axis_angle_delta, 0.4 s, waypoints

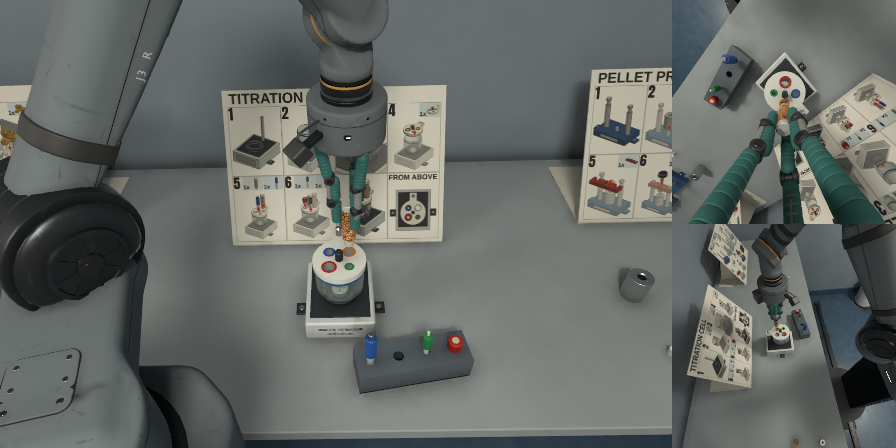R 472 -199 213, 0 0 -100, 0 100 0, 20. Base. Camera -68 -196 702, 73 2 -69, 0 -100 -3

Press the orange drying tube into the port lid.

position: 0.0 0.0 -0.8; gripper: 1.0
base: 0.0 0.0 0.0
